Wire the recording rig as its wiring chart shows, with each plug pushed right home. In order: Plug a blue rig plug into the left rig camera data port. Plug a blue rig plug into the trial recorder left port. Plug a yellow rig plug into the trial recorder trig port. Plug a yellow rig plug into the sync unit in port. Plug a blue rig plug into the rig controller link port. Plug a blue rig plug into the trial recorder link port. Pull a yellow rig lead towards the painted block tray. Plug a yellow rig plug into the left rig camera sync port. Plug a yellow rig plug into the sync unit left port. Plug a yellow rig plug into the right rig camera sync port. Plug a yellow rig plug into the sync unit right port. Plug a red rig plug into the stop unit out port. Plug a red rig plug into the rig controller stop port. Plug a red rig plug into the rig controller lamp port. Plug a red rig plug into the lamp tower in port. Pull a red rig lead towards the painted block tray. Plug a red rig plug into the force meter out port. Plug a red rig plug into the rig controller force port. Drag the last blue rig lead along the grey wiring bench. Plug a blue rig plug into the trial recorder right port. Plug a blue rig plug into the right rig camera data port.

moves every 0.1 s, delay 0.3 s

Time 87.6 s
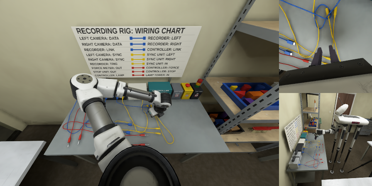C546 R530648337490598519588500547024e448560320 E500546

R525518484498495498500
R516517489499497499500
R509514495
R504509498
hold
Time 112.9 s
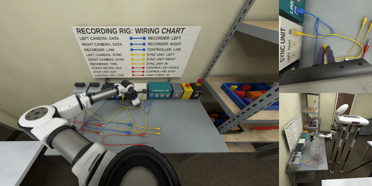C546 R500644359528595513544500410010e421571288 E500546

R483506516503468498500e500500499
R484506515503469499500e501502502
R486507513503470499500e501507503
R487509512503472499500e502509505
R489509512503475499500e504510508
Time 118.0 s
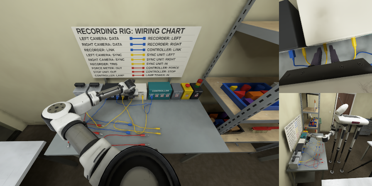C546 R486649386500591540600500501025e426578298 E500546

R529491465500530500500
R531495462500530500500
R532500460499529500500
R534501459499529500500e497499494
R535503459500529500500e498499497
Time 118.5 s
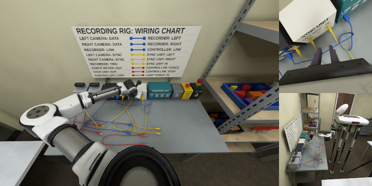C546 R498640370516591538592500460025e422571290 E500546

R535505458500528500500e499501500
R534507458499528500500e501502504
R533509458499528500500
R532510461499528500500
R530511463500528500500
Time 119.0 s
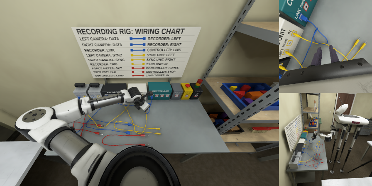C546 R515642349532591525560501420025e420571287 E500546

R526513467500527500500
R522513472500524500500e509505516
R517514477499520500500
R514516481499515500500
R510516487500509500500
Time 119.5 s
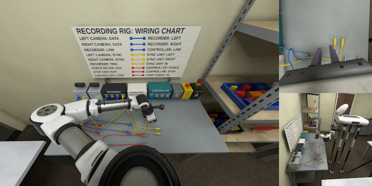C546 R530647330540591507516501401025e423574293 E500546

R506514493
R502510497
hold
R500501500
hold
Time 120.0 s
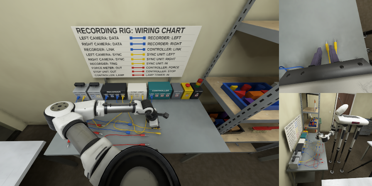C546 R535654323541591499497500400025e427578299 E500546

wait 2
R501508499499501500500
R501515498499502500500
R501519498500502500500
R500518499500502500500
R500515500
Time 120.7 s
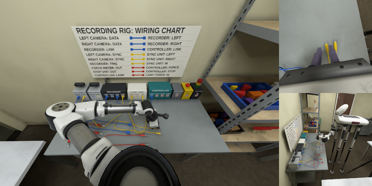C546 R535656323541591499497500400025e427579300 E500546

R500511500
R500506500
R500502500
hold
hold
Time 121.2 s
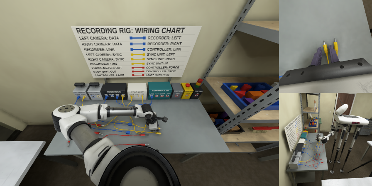C546 R536664322541591497494500400025e428585300 E500546

hold
R500500500500500500475
hold
hold
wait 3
R498495501
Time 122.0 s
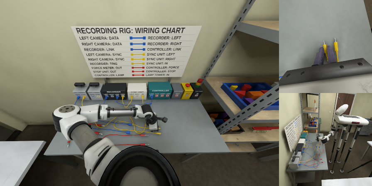C546 R536664322541591497494500400011e428585300 E500546

R496486502e495488496
R489477505500497500500e490481489
R478472510500492500500e484477478
R466472515500487500500e479478466
R456475520500481500500e478478457
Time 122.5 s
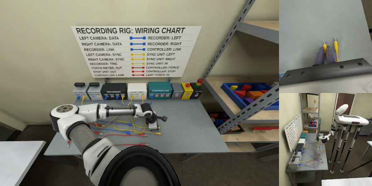C546 R535661323541591497494500400010e428583300 E500546

R449480523500478500500e478481452
R446485524500477500500e482485453
R444488525500478500500
R442491525500478500500
R441493525500479501500e492494464
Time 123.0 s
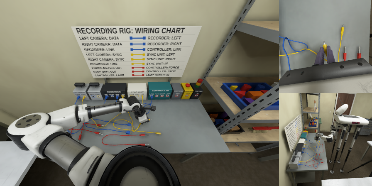C546 R514648332540591509524500403010e418572282 E500546

R441494525500480501500e494493469
R440495525500481500500e497495476
R439496525500481500500e498496480
R440498524500481500500e499500486
R440500524500481501500e499502490
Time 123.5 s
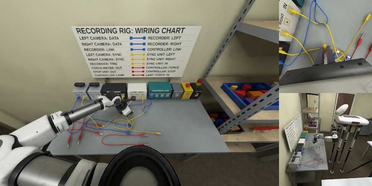C546 R485644345533591523558500418010e413568262 E500546

R440501524500481501500e499500493
R439502523500480501500e500500498
R440503523501480500500e500501500
R440504522501479500500
R443507522500478500500
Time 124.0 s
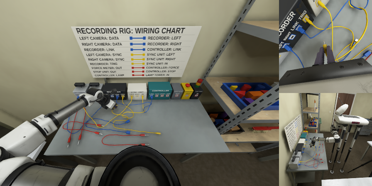C546 R454644357524592532582499442010e412568255 E500546

R445508522500476501500e501503513
R451510521500477501500e502501517
R456510520500479501500e502503517
R466511519500483500500e502508518
R474511519500488500500e503506520
